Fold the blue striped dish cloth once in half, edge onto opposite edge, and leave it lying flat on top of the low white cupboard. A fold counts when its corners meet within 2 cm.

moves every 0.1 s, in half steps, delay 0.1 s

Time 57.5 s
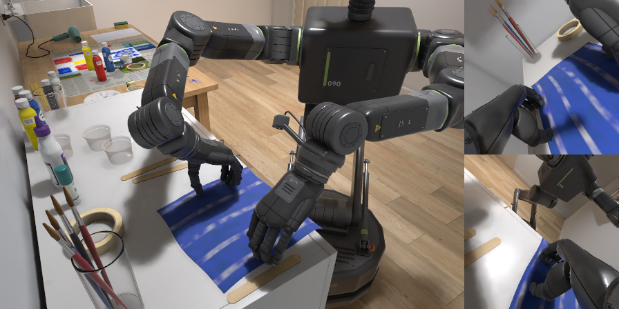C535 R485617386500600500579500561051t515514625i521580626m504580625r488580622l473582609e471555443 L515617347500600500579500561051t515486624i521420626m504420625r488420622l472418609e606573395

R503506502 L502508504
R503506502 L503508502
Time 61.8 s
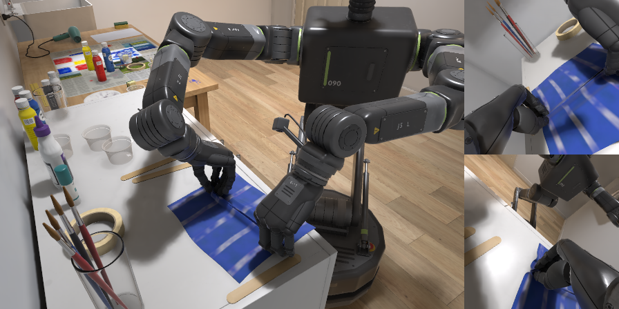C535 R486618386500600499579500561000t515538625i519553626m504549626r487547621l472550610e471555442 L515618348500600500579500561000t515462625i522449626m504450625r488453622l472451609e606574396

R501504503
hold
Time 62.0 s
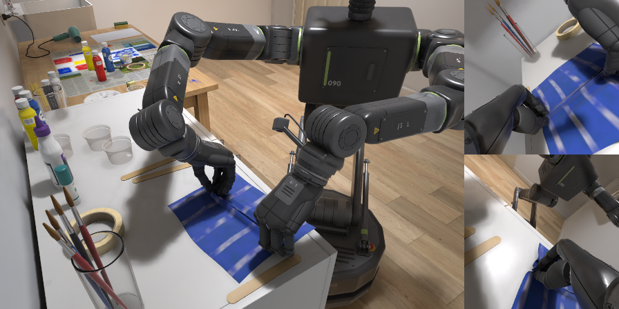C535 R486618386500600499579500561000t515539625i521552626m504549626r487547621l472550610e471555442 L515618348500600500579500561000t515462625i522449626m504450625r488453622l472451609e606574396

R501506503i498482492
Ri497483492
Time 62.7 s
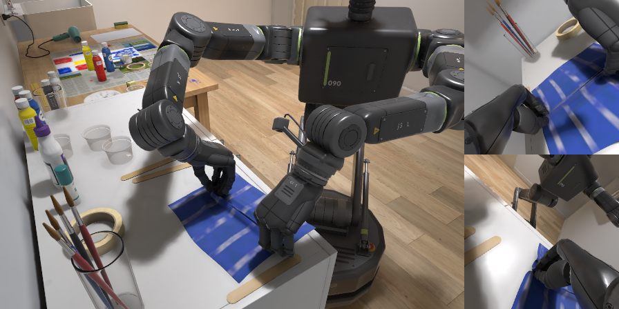C535 R486618386500600499579500561000t514539625i520552626m504549626r487547621l472550610e471555443 L515618348500600500579500561000t515462625i522449626m504450625r488453622l472451609e606574396

R510476510502500504500 L509478504
R522454515501500503500 L519458511
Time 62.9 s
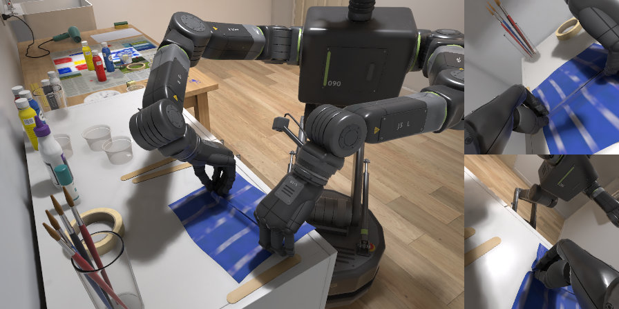C535 R486616387499600500579500561000t514539625i520552626m504549626r487547621l472550610e471554443 L516616348500600500579499561000t515462625i522449626m504450625r488453622l472451609e607573395

R533438522500500500500 L529442517
R543438529499502494500 L538442523498500503500
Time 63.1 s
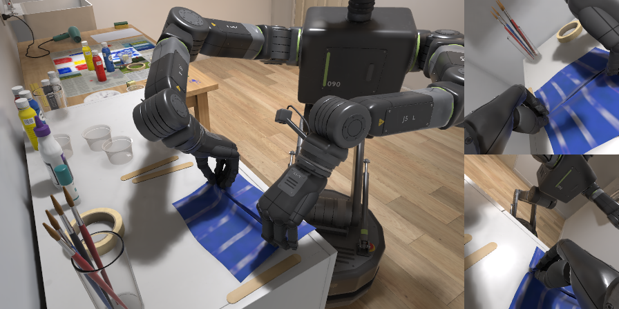C535 R490608390500600500579500561000t514539625i520552626m504549626r487547621l472550610e470550446 L519609350500600500579500561000t515462625i522449626m504450625r488453622l472451609e611570394

R546446531498504492500 L542448526497502505500
R549452531498504489500 L545454526498504503500
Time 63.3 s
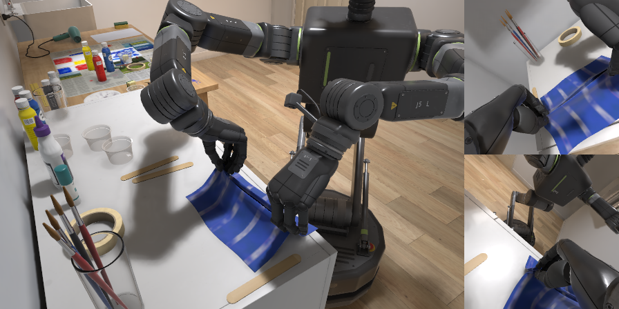C535 R494604392502600499580499560000t514539625i520552626m504549626r487547621l472550610e469547449 L523605352498600498579502561000t515462625i522449626m504450625r488453622l472451609e617568392

R549452531498504489500 L545454526498506503500e556478492
R552456533498504489500 L546458529497506505500e558480493
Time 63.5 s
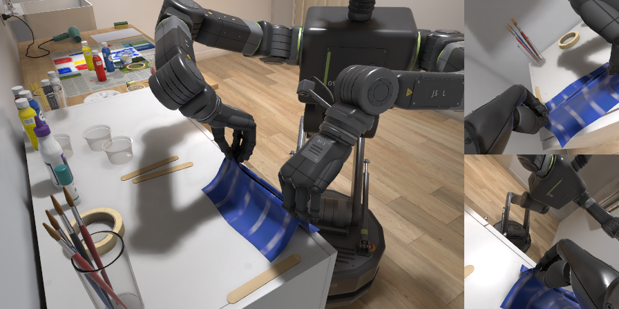C535 R500599395506600498580496559000t514539625i520552626m504549626r487547621l472550610e467545453 L527600354497600497581504559000t515462625i522449626m504450625r488453622l472451609e624566391

R556460535498504492500 L549460531497504505500e561484496
R557466537498504492500 L554466532498504506500
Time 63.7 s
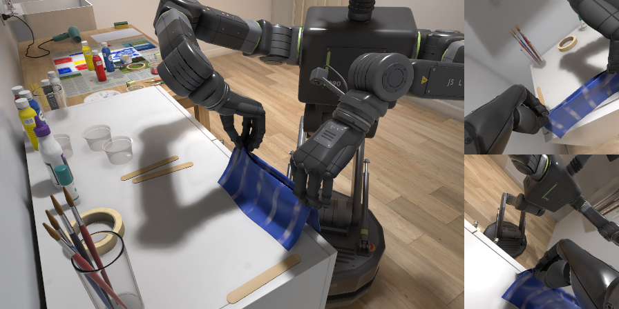C535 R505595399509600497581494558000t514539625i520552626m504549626r487547621l472549610e466543456 L532596357495600496581507558000t515462625i522449626m504450625r488453622l472451609e631564391

R560472536497504491500e493484524 L555470533499504504500
R561478539497502491500 L557476534498504503500
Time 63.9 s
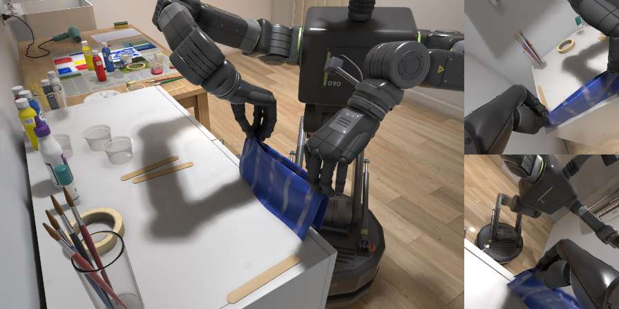C535 R513591403513599495582492557000t514539625i520552626m504549626r487547621l472549610e465541459 L539592362493600495582509556000t515462625i522449626m504450625r488453622l472451609e638563390

R559482538498502492500 L555480533498504503500
R549486531500502493500 L547486527498504503500
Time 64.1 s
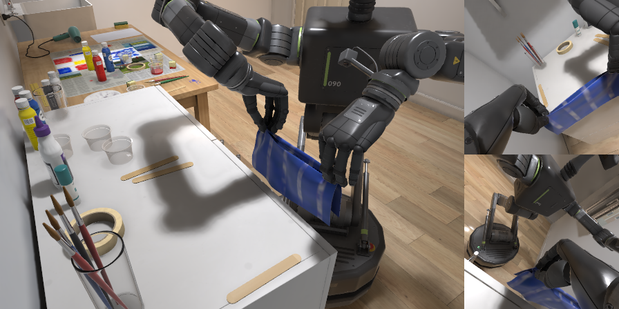C535 R519590407515599495582490557000t514539625i520552626m504549626r487547621l472549610e464540462 L545590365491599494583511555000t515462625i522449626m504450625r488453622l472451609e644563391

R538490523499502494500 L534492521
R520494513 L518496512
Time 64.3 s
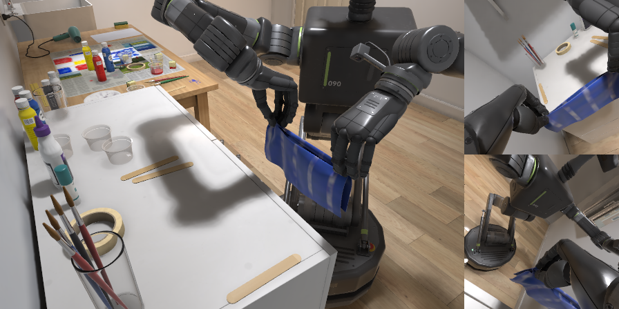C535 R522589409517598495582489556000t514539625i520552626m504549626r487547621l472549610e464540463 L547590366490599493583512554000t515462625i522449626m504450625r488453622l472451609e649563391

hold
hold
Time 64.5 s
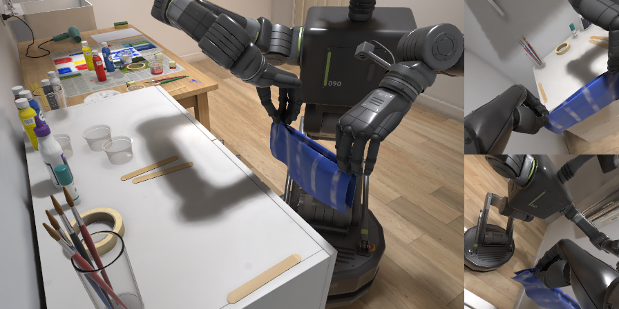C535 R523589409517598494582489556000t514539625i520552626m504549626r487547621l472549610e464540463 L548590367491599493583512554000t515462625i522449626m504450625r488453622l472451609e649563391

hold
hold
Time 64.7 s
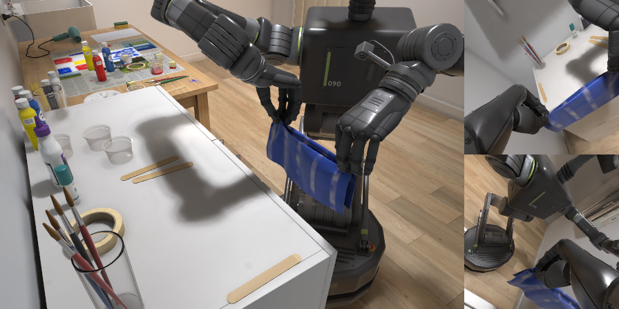C535 R523589409517598494582489556000t514539625i520552626m504549626r487547621l472549610e464540463 L548590367491599493583511554000t515462625i522449626m504450625r488453622l472451609e649563391

hold
L503498502
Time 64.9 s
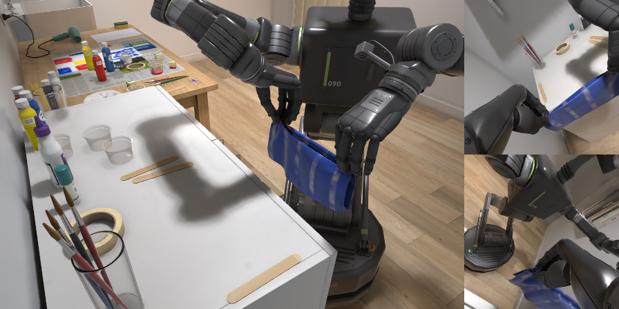C535 R523589409517598494582489556000t514539625i520552626m504549626r487547621l472549610e464540463 L548590367491599493583511554000t515462625i522449626m504450625r488453622l472451609e649563391

L503496502
hold
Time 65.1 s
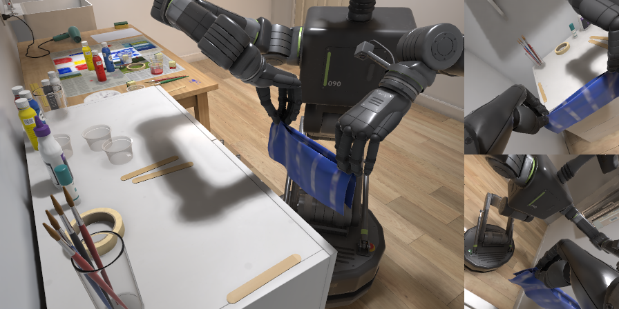C535 R523589409517598494582489556000t514539625i520552626m504549626r487547621l472549610e464540463 L548590367491599493583511554000t515462625i522449626m504450625r488453622l472451609e649563391

hold
hold
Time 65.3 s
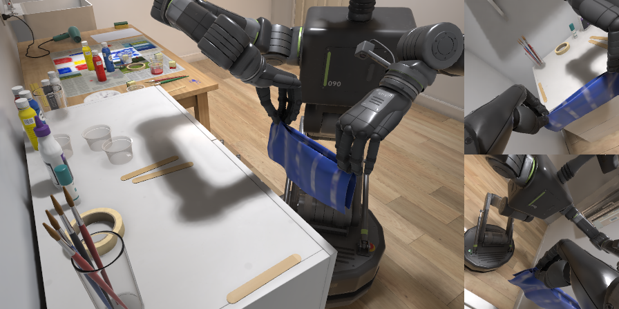C535 R523589409517598494582489556000t514539625i520552626m504549626r487547621l472549610e464540463 L548590367491599493583511554000t515462625i522449626m504450625r488453622l472451609e649563391

hold
hold
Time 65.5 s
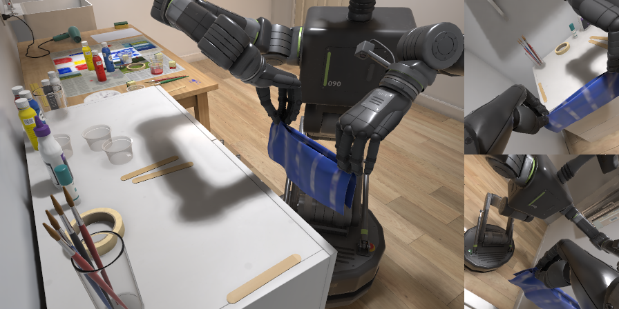C535 R523589409517598494582489556000t514539625i520552626m504549626r487547621l472549610e464540463 L548590367491599493583511554000t515462625i522449626m504450625r488453622l472451609e649563391

hold
hold
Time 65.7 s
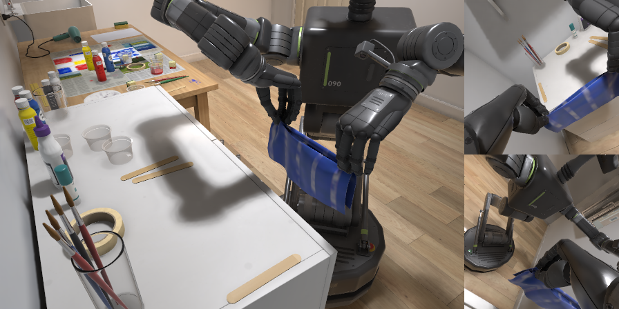C535 R523589409517598494582489556000t514539625i520552626m504549626r487547621l472549610e464540463 L548590367491599493583511554000t515462625i522449626m504450625r488453622l472451609e649563391

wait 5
R502510501499502497500 L502512501499502504500
R500526500499502494500 L500528500
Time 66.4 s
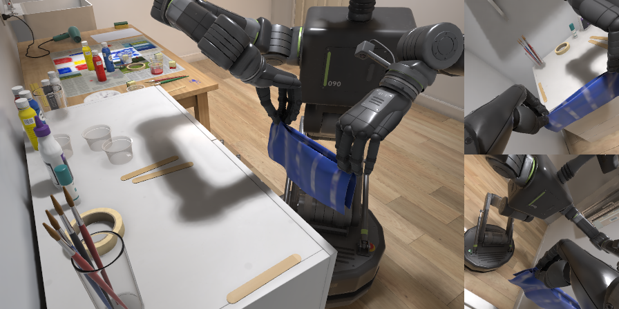C535 R523591409518598494582488556000t514539625i520552626m504549626r487547621l472549610e463540463 L548592367489599493583513554000t515462625i522449626m504450625r488453622l472451609e650564391

R494546498497504493500 L498548496498502506500e507528497
R491558496497504493500 L492556494497502505500e504530498
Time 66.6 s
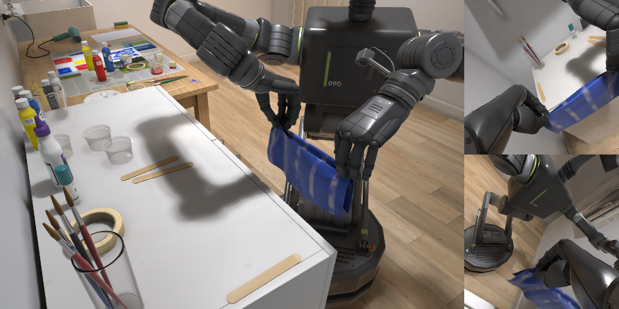C535 R522594409520598493583487555000t514539625i520552626m504549626r487547621l472549610e462543464 L547595366488599493584514553000t515462625i522449626m504450625r488453622l472451609e651566391

R483564493497502493500 L484560492497504505500e493536496
R475560488497502493500 L476556486497504505500e480536494
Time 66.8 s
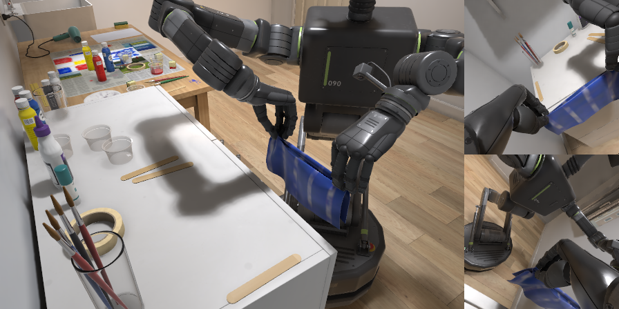C535 R521601408523597492583485554000t514539625i520552626m504549626r487547621l472549610e460547463 L546602365486599492584516552000t515461625i522449626m504450625r488453622l472451609e650570391

R463548480499502494500 L464546478
R453534473499502497500 L454530471
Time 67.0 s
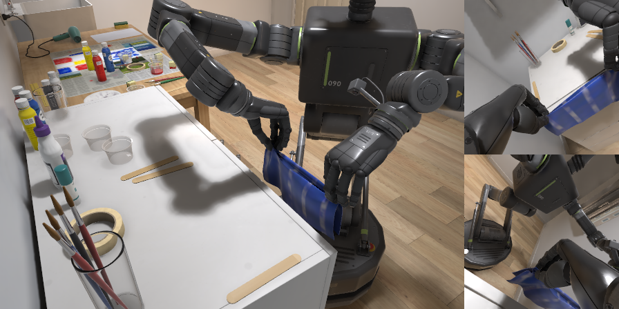C535 R517607406525597492583483554000t514539625i520552626m504549626r487547621l472549610e459550463 L542607363485599492584517551000t515461625i522449626m504450625r488453622l472451609e647573390

R446520468e498526484 L448518470
R445510467e501526481 L446510468
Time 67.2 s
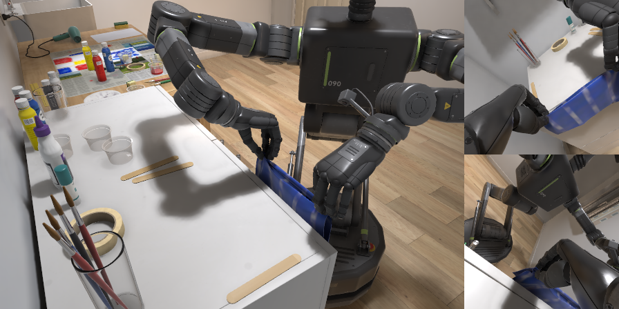C535 R511610402525596492583483553000t514539625i520552626m504549626r487547621l472549610e459553461 L536610359485599492584517551000t515461625i522449626m504450625r488453622l472451609e641575389

R443504466 L446504468
R443502466 L448500467
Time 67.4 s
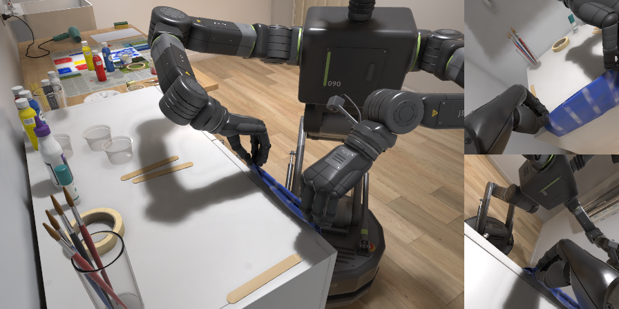C535 R503611397526596492583483553000t514539625i520552626m504549626r487547621l472549610e459555460 L528611355485599492584517551000t515461625i522449626m504450625r488453622l472451609e635575389

R444498465 L446496466
R444498465 L445498467
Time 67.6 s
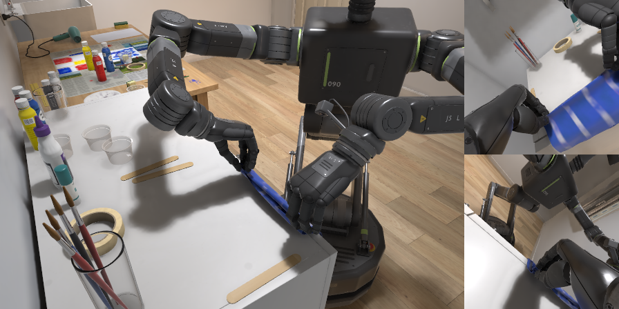C535 R498611394526596492583483553000t514539625i520552626m504549626r487547621l472549610e460556457 L524611352485599492584517551000t515461625i522449626m504450625r488453622l472451609e627576390

R443500466 L445500467
R445504467 L445504467
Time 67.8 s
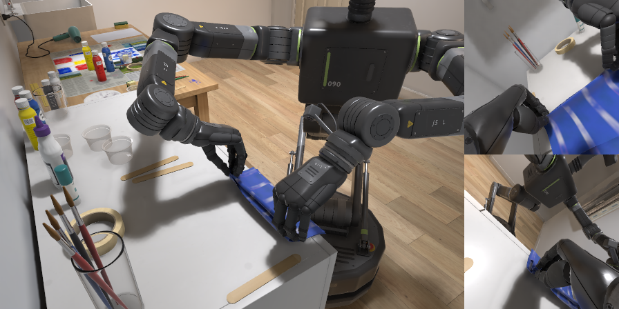C535 R492611391526596492583483553000t514539625i520552626m504549626r487547621l472549610e462558454 L518611348485599492584517551000t515461625i522449626m504450625r488453622l472451609e619576391

R445510467 L446508468
R446514468 L451510469
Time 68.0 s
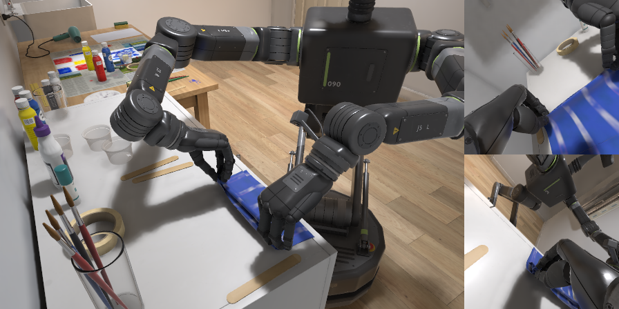C535 R486612387526596492583483553000t514539625i519552626m504549626r487547621l472549610e464560449 L511612345485599492584517551000t515461625i522449626m504450625r488453622l472451609e610577394

R458512474 L459510475
R471508483 L471510483
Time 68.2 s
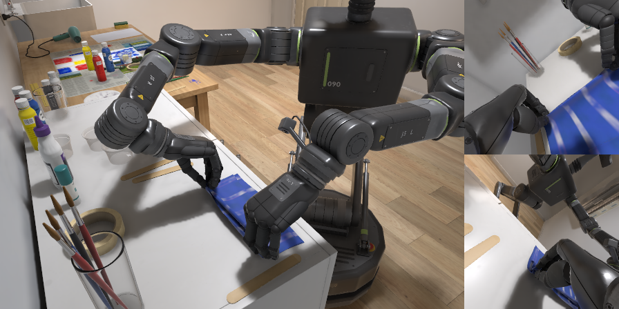C535 R480614384526596492583483553000t514539625i519552626m504549626r487547621l472549610e467563445 L506614342485599492584517551000t515461625i522449626m504450625r488453622l472451609e602577397

R488504492 L488504492
hold
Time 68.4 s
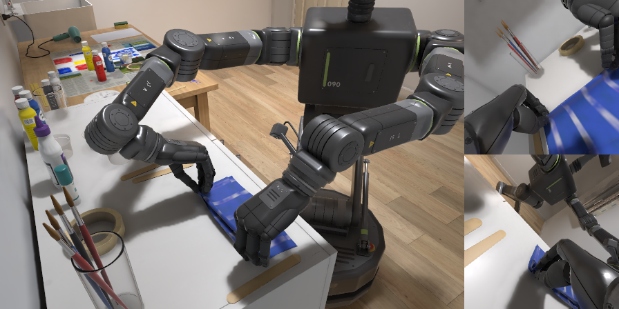C535 R478615382526596492583483553000t514539625i519552626m504549626r487547621l472549610e469564443 L504615341485599492584517551000t515461625i522449626m504450625r488453622l472451609e598577399

hold
hold
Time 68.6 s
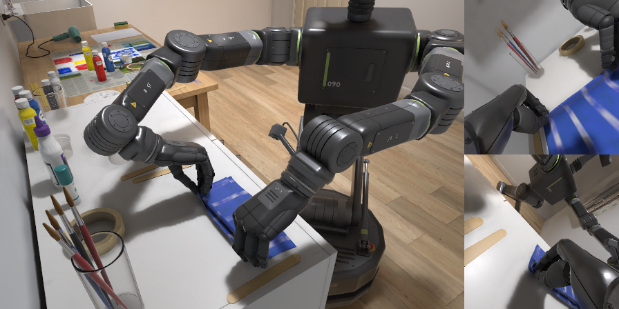C535 R479615382525596491583483553000t514539625i519552626m504549626r487547621l472549610e469564443 L504614341485598491584517551000t515461625i522449626m504450625r488453622l472451609e598577399

hold
R501498503
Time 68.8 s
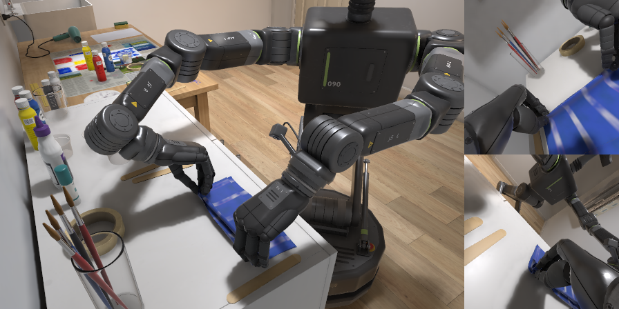C535 R478615382525596491583483553000t514539625i519552626m504549626r487547621l472549610e469564443 L504614340485598491584517551000t515461625i522449626m504450625r488453622l472451609e598577399

Rt504528487i500486494m500493496r499504502l499503501 Lt503472487i498516493m500504497r499496501l499496501
Rt502502498i502508501m499514501r498521504l496517503 Lt501497498i500493501m499485502r498482503l496482503
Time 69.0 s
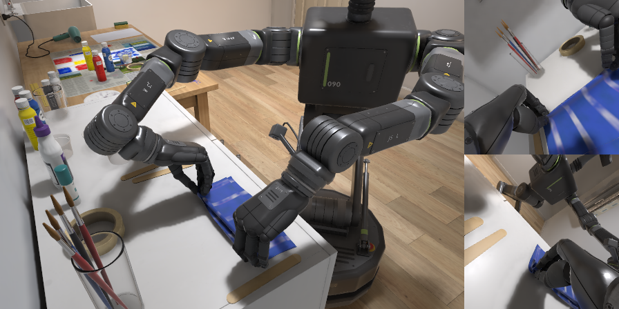C535 R478615382525596491583483553000t514539625i520553626m503550626r487549622l471551610e469564443 L504615340485598491584517551000t514461625i519448626m504449625r487450623l471449610e598577399

Rt501471501i502530502m500535501r497535503l497536501 Lt500529501i501466502m499469502r498465502l497463501
Rt501462501i501534500m500538500r499537499l501538497 L503498502t502538501i502460500m500460500r500460499l501463498
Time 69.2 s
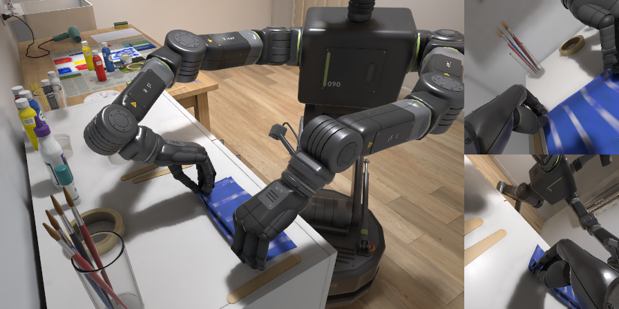C535 R478615383525596491583483553029t515527626i521570628m503573628r485574625l468576612e469564443 L504615340485598491584517551030t515474626i521429628m503428627r485427625l468423612e598577399

Rt500461500i500533498m501526499r502523498l504525496 Lt501538500i501468498l504475495
Rt500480498i500517498m501515498r503510498l503512496 Lt500519498i500485497m501485498r502487498l503488496
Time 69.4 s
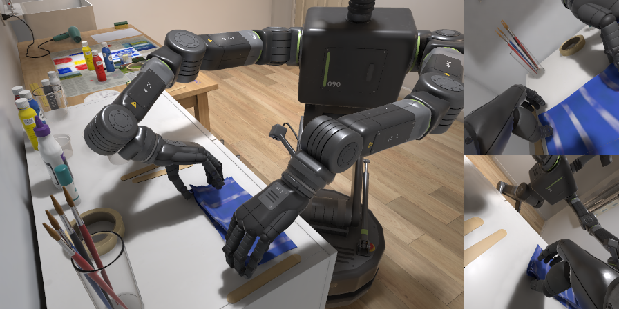C535 R478615383525596491583483553072t515503625i521590626m503589626r486589623l471591609e469564443 L504615340485598491584517551074t515497625i521409626m504409626r486409623l472410609e598577399

Rt500493499r502508498l502506498 Lm500495499r501494498l501493497
Lr501497499
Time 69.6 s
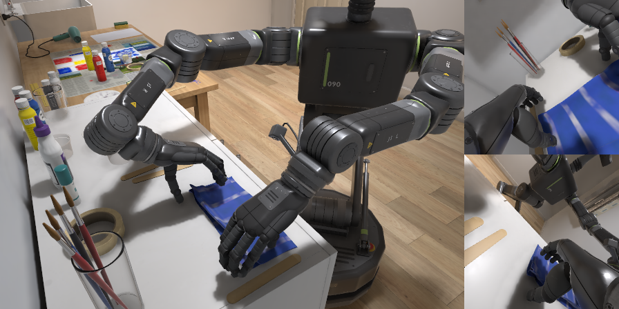C535 R478615383525596491583483553080t515499624i521594626m504594626r487593622l472595607e469564443 L504615340485598491584517551080t515501624i521406625m504406625r487406622l472407608e598577399

Rr500504499
hold
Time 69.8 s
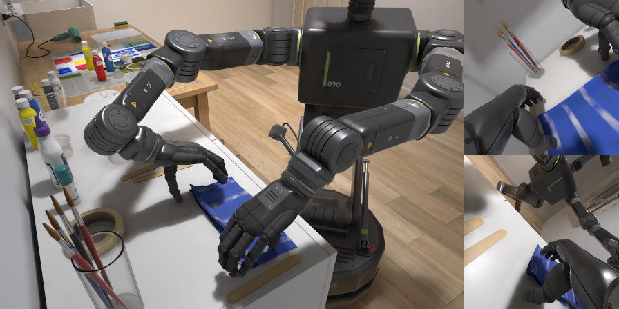C535 R478615382525596491583483553080t515499624i521594626m504595625r487595622l473594607e469564443 L504615340485598491584517551080t515501624i521406625m504406625r488405622l473407608e598577399

Lt500499500l500497499
hold
R503496502
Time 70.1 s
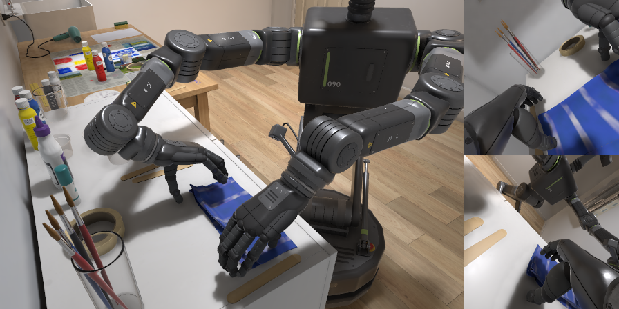C535 R478615382525596491583483553080t515500624i521594626m504595625r487595622l473594607e469564443 L504615340485598491584517551080t515501624i521406625m504406625r488405622l473405607e598577399

L503494502
R503494502
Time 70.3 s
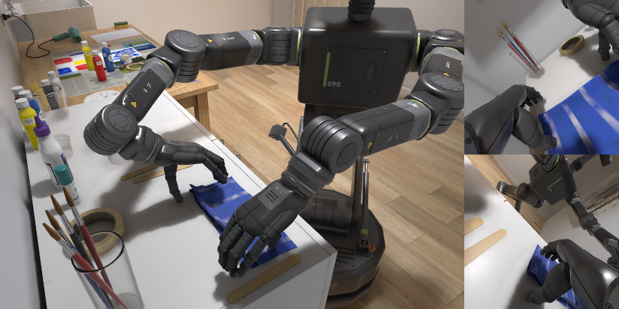C535 R478615382525596491583483553080t515500624i521594626m504595625r487595622l473594607e469564443 L504614340485598491584517551080t515501624i521406625m504406625r488405622l472404607e598577399

L504494505
R503494502 L504494505
